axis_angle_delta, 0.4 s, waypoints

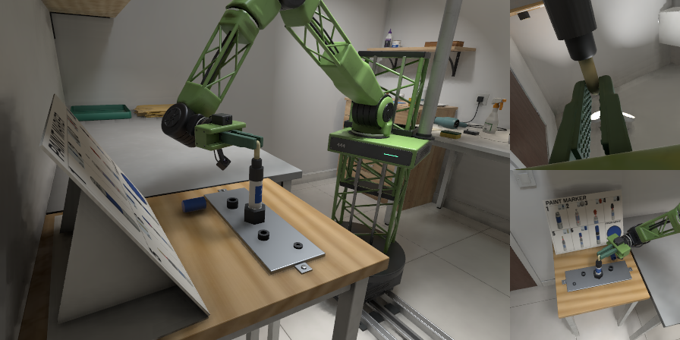R 924 72 983, 1 100 1, -100 1 0, 11. Base. Camera 1392 436 1139, -73 -59 -34, -63 77 3

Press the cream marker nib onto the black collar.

position: 0.0 0.0 -0.8; rotation: -1.00 -0.01 0.08 0.5; gripper: 0.0
base: 0.0 0.0 0.0
